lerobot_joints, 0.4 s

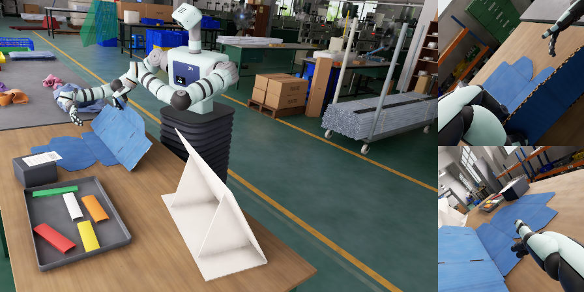R joints 32 44 -1 53 148 -112 32, 487 -332 857, -44 86 -25, 89 39 -23, 0, tips 47 87 63, 18 89 104, 3 90 105. L joints 80 13 -57 98 84 -121 110, 443 -111 957, -11 4 -99, -94 32 12, 0, tips 13 -23 104, 17 -33 102, 4 -33 100. Torso joints 231. Base. Camera 1376 1109 1462, -76 -51 -40, -59 80 10
{"right_j1.pos": 32.4, "right_j2.pos": 44.1, "right_j3.pos": -1.1, "right_j4.pos": 52.8, "right_j5.pos": 148.3, "right_j6.pos": -112.1, "right_j7.pos": 32.2, "right_grip.pos": 0, "right_thumb_x.pos": 46.7, "right_thumb_y.pos": 87.1, "right_thumb_z.pos": 62.6, "right_index_x.pos": 17.8, "right_index_y.pos": 89.4, "right_index_z.pos": 104.1, "right_middle_x.pos": 3.1, "right_middle_y.pos": 90.0, "right_middle_z.pos": 105.2, "left_j1.pos": 79.6, "left_j2.pos": 13.1, "left_j3.pos": -57.3, "left_j4.pos": 98.0, "left_j5.pos": 84.1, "left_j6.pos": -120.9, "left_j7.pos": 109.5, "left_grip.pos": 0, "left_thumb_x.pos": 13.5, "left_thumb_y.pos": -23.2, "left_thumb_z.pos": 103.5, "left_index_x.pos": 17.0, "left_index_y.pos": -32.9, "left_index_z.pos": 101.9, "left_middle_x.pos": 4.1, "left_middle_y.pos": -33.0, "left_middle_z.pos": 100.2, "t1.pos": 231.0, "forward.pos": 0.0, "left.pos": 0.0, "turn_left.pos": 0.0}

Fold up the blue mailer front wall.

{"right_j1.pos": 32.4, "right_j2.pos": 44.1, "right_j3.pos": -1.1, "right_j4.pos": 52.8, "right_j5.pos": 148.2, "right_j6.pos": -112.1, "right_j7.pos": 32.2, "right_grip.pos": 0, "right_thumb_x.pos": 46.7, "right_thumb_y.pos": 87.0, "right_thumb_z.pos": 62.4, "right_index_x.pos": 17.8, "right_index_y.pos": 89.6, "right_index_z.pos": 103.9, "right_middle_x.pos": 3.2, "right_middle_y.pos": 89.8, "right_middle_z.pos": 105.3, "left_j1.pos": 77.2, "left_j2.pos": 14.2, "left_j3.pos": -60.0, "left_j4.pos": 103.1, "left_j5.pos": 82.1, "left_j6.pos": -121.7, "left_j7.pos": 113.4, "left_grip.pos": 0, "left_thumb_x.pos": 16.5, "left_thumb_y.pos": -48.5, "left_thumb_z.pos": 94.1, "left_index_x.pos": 14.9, "left_index_y.pos": -23.2, "left_index_z.pos": 96.0, "left_middle_x.pos": 6.0, "left_middle_y.pos": -20.0, "left_middle_z.pos": 88.6, "t1.pos": 231.0, "forward.pos": 0.1, "left.pos": -0.1, "turn_left.pos": 0.0}
